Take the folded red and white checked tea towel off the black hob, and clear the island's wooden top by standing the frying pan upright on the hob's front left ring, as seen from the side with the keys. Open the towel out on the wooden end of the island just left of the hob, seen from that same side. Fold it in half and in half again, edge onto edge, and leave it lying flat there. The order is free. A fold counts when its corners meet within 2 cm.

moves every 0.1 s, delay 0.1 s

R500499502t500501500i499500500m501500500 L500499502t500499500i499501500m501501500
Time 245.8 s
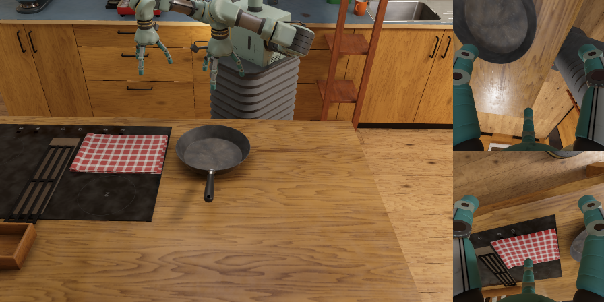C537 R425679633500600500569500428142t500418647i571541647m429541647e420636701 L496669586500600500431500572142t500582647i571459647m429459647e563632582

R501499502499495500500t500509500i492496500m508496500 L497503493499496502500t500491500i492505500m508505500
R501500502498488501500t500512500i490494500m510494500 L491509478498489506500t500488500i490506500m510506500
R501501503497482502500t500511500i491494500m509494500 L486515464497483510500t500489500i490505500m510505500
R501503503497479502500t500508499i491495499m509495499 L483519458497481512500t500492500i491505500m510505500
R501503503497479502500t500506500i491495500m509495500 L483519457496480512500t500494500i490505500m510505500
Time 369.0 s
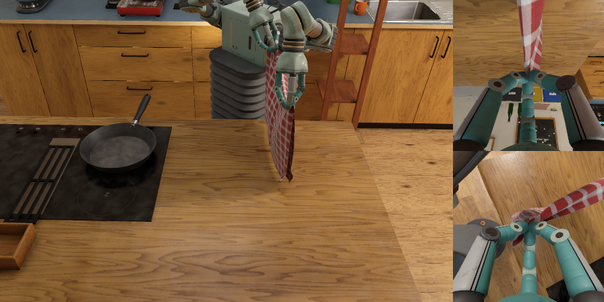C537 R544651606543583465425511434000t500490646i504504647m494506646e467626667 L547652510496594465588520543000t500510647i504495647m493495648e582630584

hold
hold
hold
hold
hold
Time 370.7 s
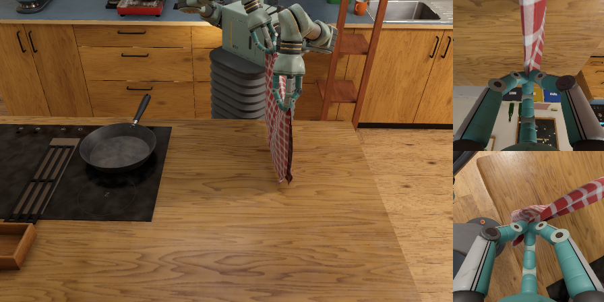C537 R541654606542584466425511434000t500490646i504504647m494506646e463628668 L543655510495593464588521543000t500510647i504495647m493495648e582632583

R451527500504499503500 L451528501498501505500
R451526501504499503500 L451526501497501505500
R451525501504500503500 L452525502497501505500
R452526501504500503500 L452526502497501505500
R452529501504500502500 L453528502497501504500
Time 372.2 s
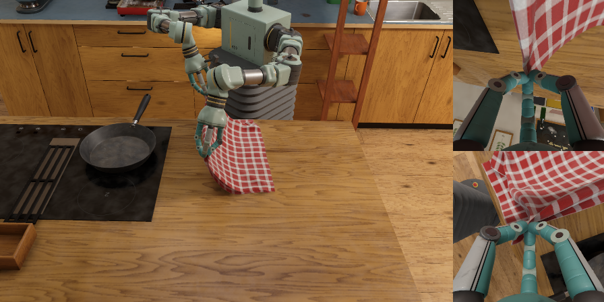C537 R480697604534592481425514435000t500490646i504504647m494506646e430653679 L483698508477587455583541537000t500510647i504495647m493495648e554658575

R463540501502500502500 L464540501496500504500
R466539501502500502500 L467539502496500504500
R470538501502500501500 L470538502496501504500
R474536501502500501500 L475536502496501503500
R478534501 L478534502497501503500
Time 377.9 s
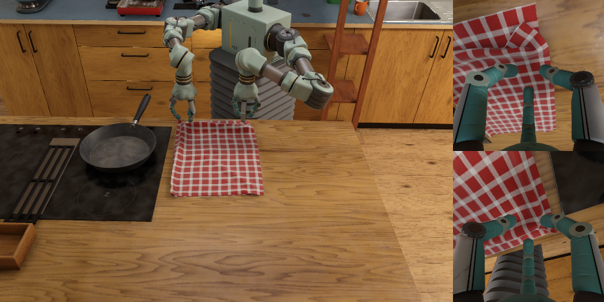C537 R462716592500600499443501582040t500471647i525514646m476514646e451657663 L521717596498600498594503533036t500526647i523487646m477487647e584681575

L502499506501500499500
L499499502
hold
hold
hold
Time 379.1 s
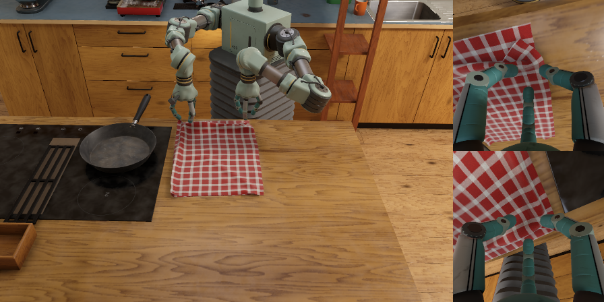C537 R463717592500600500448500585040t500471647i525514646m476514646e453657662 L522718600500600501595500532036t500526647i523487646m477487647e583684575

R506509494497500498500 L496505489500514500500
R508514490496500497500 L494508484500520500500
R508515490495500497500 L494508483500522500500
R508514490495500498500 L493508483499522500500
R509514490495500498500 L493507483499521500500
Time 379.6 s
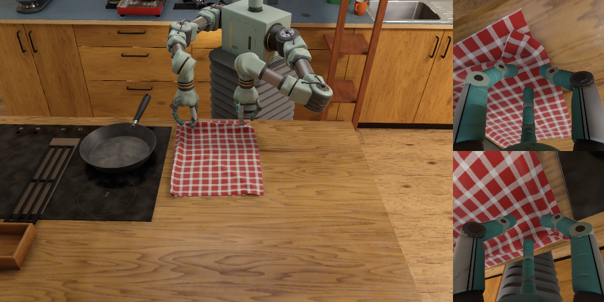C537 R465721588503600496448505585040t500471647i525514646m476514646e454661661 L521721594500600501600500510036t500526647i523487646m477487647e584683575

R509514490495500497500 L493507483499521500500
R509514490495500497500 L493508483500521501500
R508514491495500497500 L494508483500521501500
R508512491496500498500 L494508484500521500500
R506511493496500498500 L494508484499521500500
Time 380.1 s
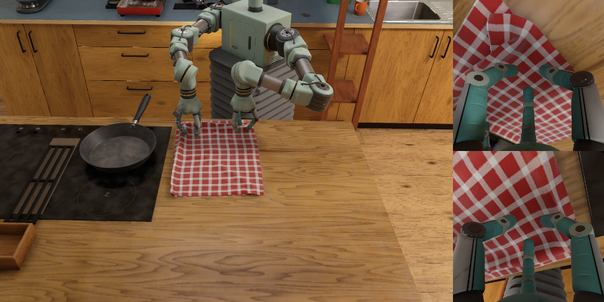C537 R469728582507599489448513584040t500471647i525514646m476514646e456666659 L518725586500600501598500478036t500526647i523487646m477487647e585682575

R505509495 L493508484499521500500
R503508499498500499500 L494509485500519500500
R502506500 L495509488500516500500
R501505502 L496511492500511500500
R500504502 L498512497
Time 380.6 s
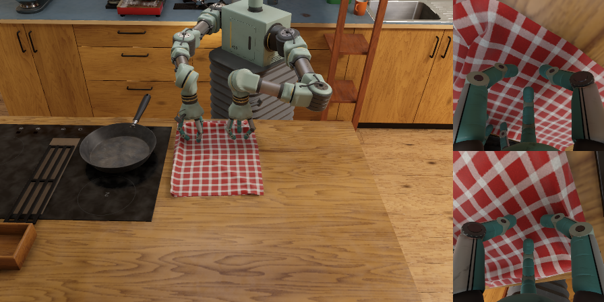C537 R471732579509599486448517584040t500471647i525514646m476514646e458670659 L515730579500600501587500451036t500526647i523487646m477487647e584682575

R500504503 L499514500
R500504503 L500513501499501501500
L500508501
hold
hold
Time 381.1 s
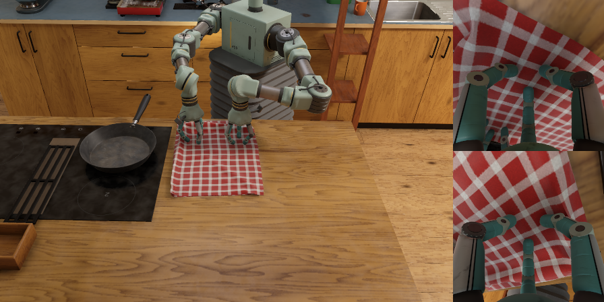C537 R471734580509599486448517584040t500471647i525513646m476514646e458672658 L515735578499600500585501448036t500526646i523487646m478487647e584684576

Ri499501501
hold
Ri499502501m500501501 Li500500501
R501501502
R501501503 L500501503
R501502507 L500501506
R501502513i500502500 L501501512
R501502522 L501501522i501499501m500499500
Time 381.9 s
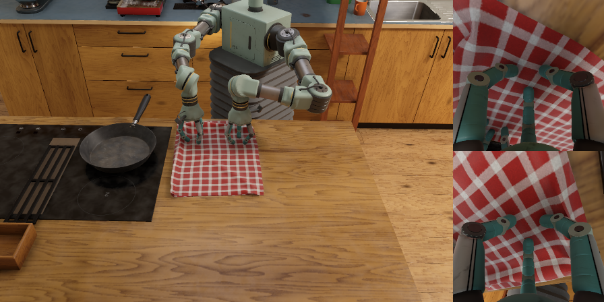C537 R471734580508599486448516584039t500471647i524513647m477513647e458672659 L514735579499600500585501448035t500526646i522488646m477487647e584684576

R501501531m498503501e463505519 L501501531t500500501e498504500
R501501539i501504501m497503501 L501501539i502498501e493506500
R501501543m496504501 L501501542e490508500
R501501544i501504501 L501501544501500499500i503498501
R501501543i501504501m496504501 L502501543
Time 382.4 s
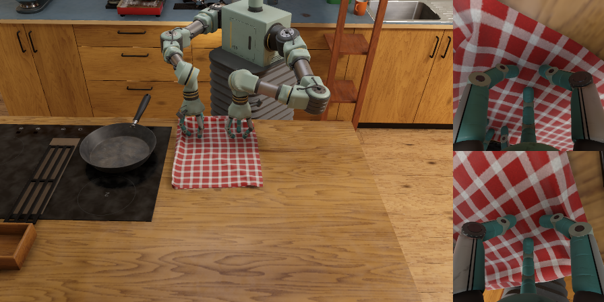C537 R471734592508599485448517584038t500471647i524513646m477513646e443672667 L515735590499600499585500448035t500526647i521488647m477487647e583686575

R501501541 L502501542t500501500
R501501538i501504502 L502501538
R501501531 L501501531i503498501
R501501523 L501501523
R500501514i501504501m497503501 L501501514
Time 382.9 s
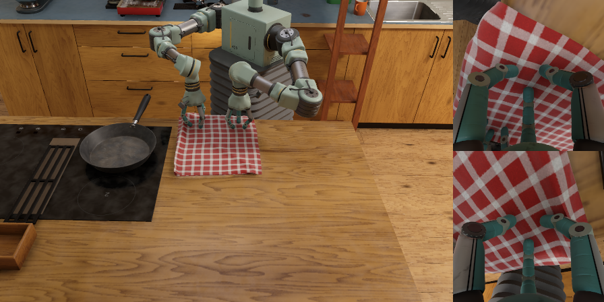C537 R472734608508599485448517584040t500471647i524514647m475514646e430672677 L515735606500600500585500448036t500526647i522487647m477487647e576689575

Li503498500
R500502504m498502502
Li503498501
Ri502504501
Rm498501501 Li502499501
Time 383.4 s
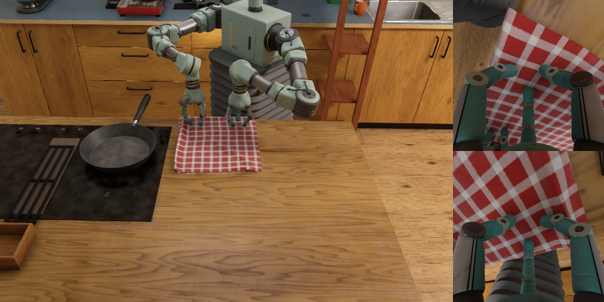C537 R472734611509599486448517584041t500471647i524514647m475515647e429672678 L515735609500600500585500448037t500526647i523486646m477487647e574690575

hold
hold
hold
Rm498501501 Li502500501
hold
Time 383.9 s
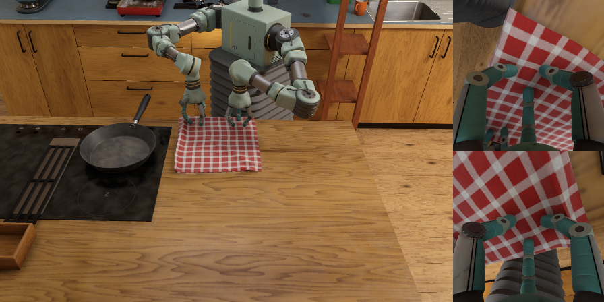C537 R472734611509599486448517584041t500471647i524514647m476514647e429672678 L515735609500600500585500448037t500526647i523486647m477487646e574690575

hold
hold
Ri502503501 Li501500501
hold
Rm499501500
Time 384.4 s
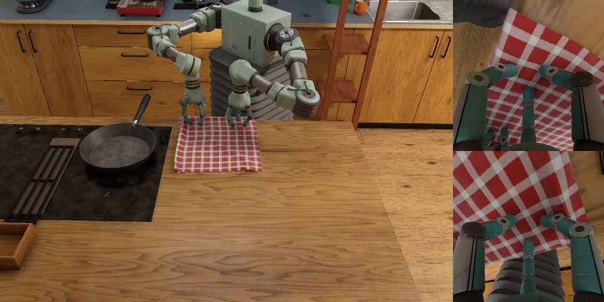C537 R472734611509599486448517584041t500471647i524514647m476514647e429672678 L515735609500600500585500448037t500526647i523487647m477487646e574690575

hold
hold
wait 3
R499491499500500501500t500497500i506506501m495503501 Li502500500
R497481495501500504500i507506501m494504501
R491475486503501507500i507505501 Lm500500501
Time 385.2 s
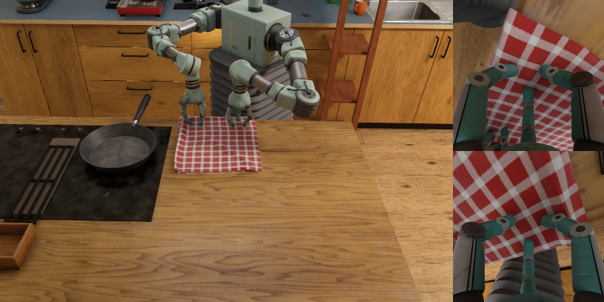C537 R471733610508599486448516584045t500470647i527517647m473516647e429672678 L515735609500600500585500448036t500526647i523487647m477487646e575690575

R485478479504501511500i501499500m499500500
R477485471506501513500i498497499m501499499
R472491466506501515500 Li501500501
R471495465506501515500m502499499
R474499467505501515500 Li500500501
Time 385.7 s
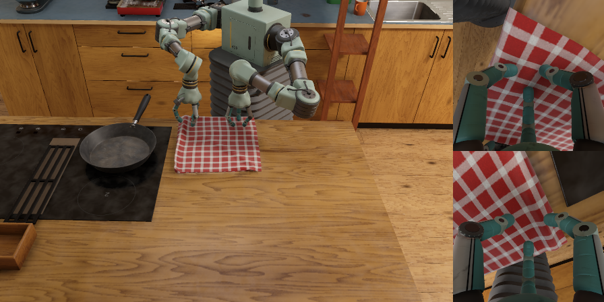C537 R462726599491599494448501585049t500468647i528517647m472516647e440661669 L515735609500600500585500448037t500526647i523487647m478487647e575690575

R481506474504500512500
R488512480503500509500
R495516488502500505500
R498516494501500503500 Lm500500499
R500514499500500502500 Li500499500
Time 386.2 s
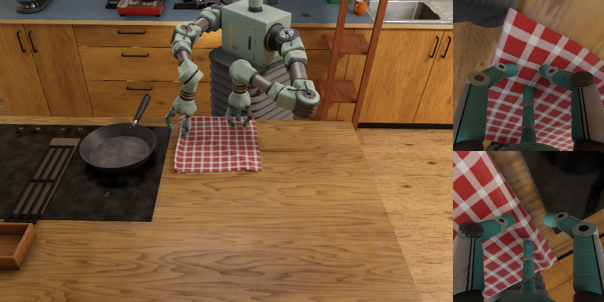C537 R456730589477597500449488585048t500468647i528517647m472516646e458663659 L515735609500600500585501448036t500526647i523487647m478487647e574690575

R500511501
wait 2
Rt500499500 L500501502
hold
Rt500498500m499499501 Lm500500501
L500499501500500500500t500505500i505497500m496498501
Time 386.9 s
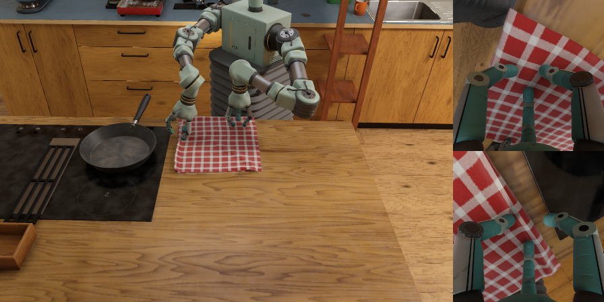C537 R455734588476597500449487585047t500469646i528517647m473516646e460666658 L515735609500600500585500448036t500526647i522487647m478487646e574690575

R500501502 L501489499501505499500t500510500i509495500m492495501
L501480496502510498500t500511500i510495500m490494501
L503477493502516498500t500506500i505497500m493496500
L505482492503519497500t500501500i501500500m498499500
R500502502 L508489491503522497500t500498500i498501500m501501499
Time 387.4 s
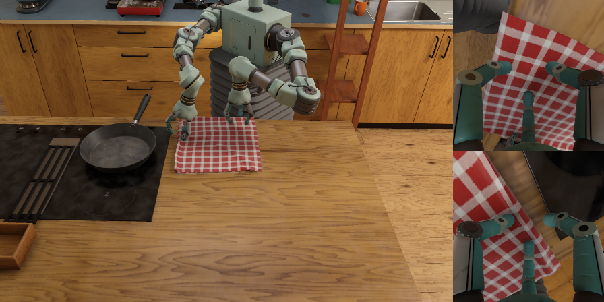C537 R455734588476597500449487585048t500468646i528517647m473516646e460666658 L516729608502600502578500437056t500536647i531482647m469482647e574686575

Rm498499501 L509493491504523497500
L510496490503523497500
L509497490503523496500t500499500
Rt500498501 L509497490503523496500
L509497491504523496500
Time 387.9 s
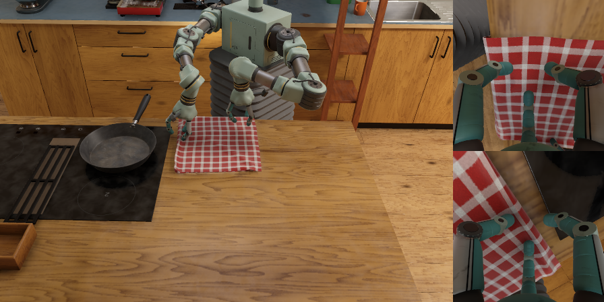C537 R456734588476597500449487585048t500468646i528517647m473516646e460666658 L520727603508599506552500415053t500534647i529483647m470483646e578680574

L509496491504523497500
L509497491503523497500
Rm497499501 L509496490503523497500
L509497490503523496500
L509496490503523496500
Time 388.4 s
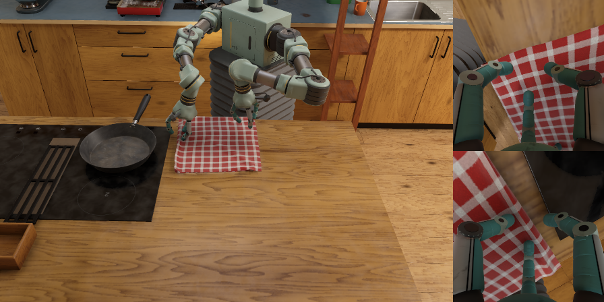C537 R456734588476597500449487585048t500468647i528517647m473516646e460666658 L524726598516599507520504402052t500534647i529483647m470483646e581675574

Rm497498501 L509497491503523496500
L509497491503523497500
L508499492504523497500
Rt500497500 L505503492504523497500
L503507493503523496500
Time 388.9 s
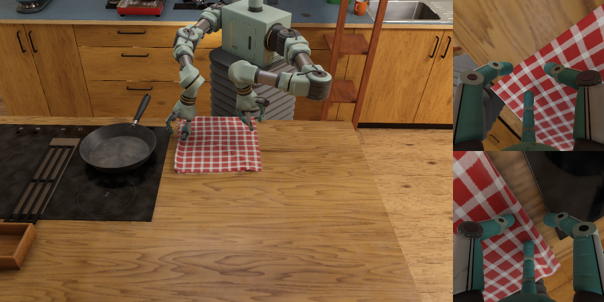C537 R455734588476597500449487585048t500468647i528517647m473516647e460666658 L528725594523597505486509401052t500534647i529483647m470483646e583671574

L500511494503522496500
Rt500498501 L499513495503521497500
Rm496498501 L499513497502516498500
L500512499501511499500
L500511500
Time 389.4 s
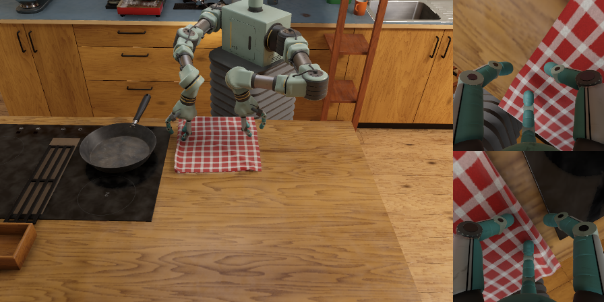C537 R455734588476597500449487585048t500468647i528517647m473516646e460666658 L529731591529596502458515411052t500534647i529483647m470483646e580670574

L500510501
L500506501
hold
Rt500499501
hold
Rm496499501 Lt500501501m500501501
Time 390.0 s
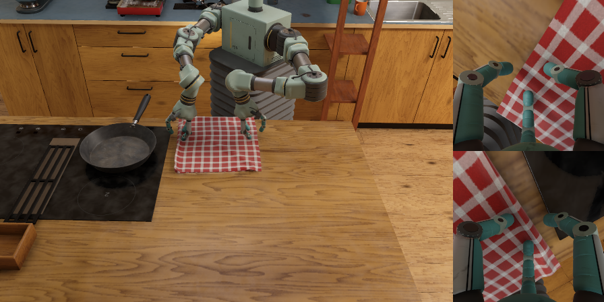C537 R455734588476597500449487585048t500468647i528517647m472516647e460666658 L529734591528596501455514412052t500533646i529483647m471483646e579671574

Rt500504500i497498500m502497501 Lt500497501i496502500m503502501
R501503502t500506500i496497500m504497500 L500502501t500496500
R502503502m504497500 L499503501t500495500i496502500m504503500
Rt500506500i496498500m504497500 Lt500495500i496502500m504503500
R502502503t500506500i496498500m504497500 L498502502t500496500i496502500m504504500
R502502503t500506500i496498500 Lt500496500i496503500m503504500
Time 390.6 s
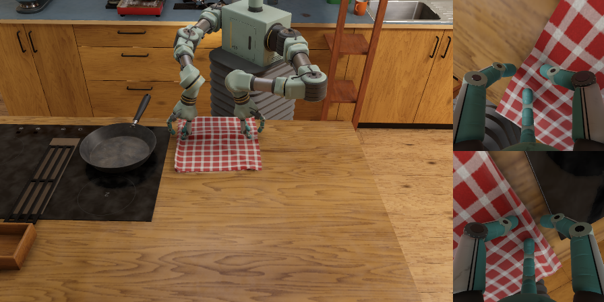C537 R456734588476597500449488585036t500475647i524514647m477514646e461667658 L528734591528596501455514412040t500527646i524486647m476484646e579672574

Rt500506500i496498500m503497500 L498502502t500496500i496503500m503504500
R501502503t500505500i496498500m503497500 Li496503500m503504500
R501503503t500505500i496498500m503497500 L499502501t500497501i496502500m503504500
R501502502t500505500i496497500m503497500 L499502501t500497501i496502500m502503501
R501502502t500505500i496497500m502497501 L498502501t500497501i495502500m503503501
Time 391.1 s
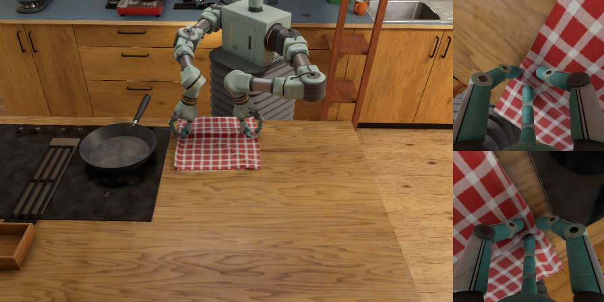C537 R457734588476597500449488585022t500484646i518511647m483512646e460667658 L527734591528596501455514412027t500521646i519490647m481488646e578672574

R502502502t500505500i496497500m502497501 Lt500496501i495502500m503503501
R502503503t500505500i495498500m503496500 L499502501t500496501i495503500m503504500
Rt500505500i495498500m503496500 L499502501t500496501i495503500m503504500
R501503502t500505500i495497500m503496500 L499502501t500495500i495503500m504504500
R501503502t500505500i495497500 L499502502t500495500i495503500
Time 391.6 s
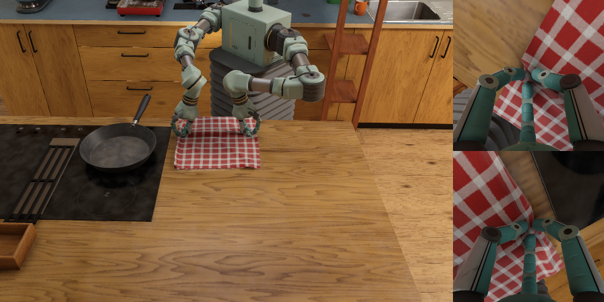C537 R457734588475597500449487585011t500491647i513508647m487510646e461667658 L526734591529596501455514412014t500514647i512493647m486490647e577672574

R502503502t500506500i494496499m499498500 L499503502t500497500i494503500m504505500
Rt500503500i493496499 L499503501t500500499i494504499m504506499
R502503503t500501499i492495498 L499502501i493504498m505506499
R502503503t500509495i487492492m508492495 L499502501i493504498m500503499
Rt500521487i473484479m523483484 Li494504499
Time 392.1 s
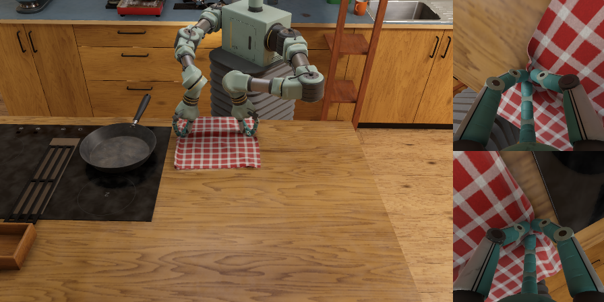C537 R458734588475597499449488585008t500493647i511506649m487511646e461667657 L526734591529596501455515412005t500512646i506496647m491492647e577672573

R502502503t500531477i462478463m534477470 L499501501t500501501
Rt500533474i461475458m535477466 Lt500495498i491506494m508507496
Rt500532475i461475459 Lt500483491i477514480m523516484
Rm534477467 Lt500473481i466520463m534521468
Lt500471479i464521460m534521466
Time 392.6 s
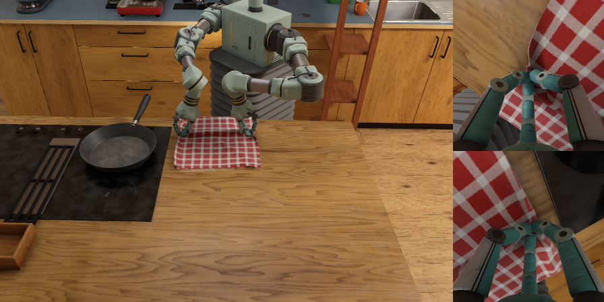C537 R458735588475597499449487585004t500496646i509508648m490509645e461667657 L525734591529596501455515412000t500509645i503499646m493496645e576672573

Lt500475481
hold
Lm533518468
hold
hold
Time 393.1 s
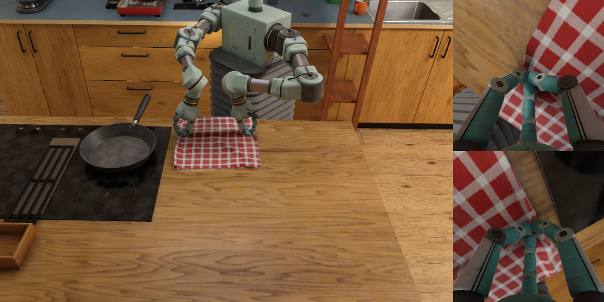C537 R458735588475597500449487585004t500496646i509508648m490509645e461667658 L525735591529596501455515412000t500507643i503499646m495498644e576672573

hold
hold
R500491504 L500490503
R500482506 L500480504
R500473506 L500471505
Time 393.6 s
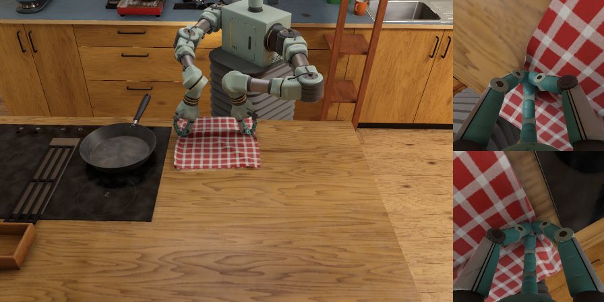C537 R458734588475597500449487585003t500496646i508508648m490509645e461666658 L525734591529596501455515412000t500507643i504499646m495498644e576672573

R500470507t500528480i466478467m530480474 L501469506
R501469507t500522485i472481476m524483482 L501469506
R501471507t500517490i479485484m517487489 L501472505
R500479505 L500480504t500502503i496501500m501500502
Rt500517490 Li500499500
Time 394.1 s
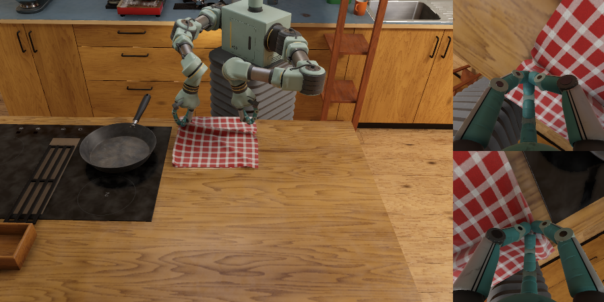C537 R458722590476597500449488585004t500495647i509508648m490509645e458658659 L526721592529596501455514412000t500507643i504499647m494497644e576665574

Lt500500503m502500502
Lt500496500m504502500
Lt500495500
Lt500496498i492504496m507504496
Lt500496498
Li493504496m507504496
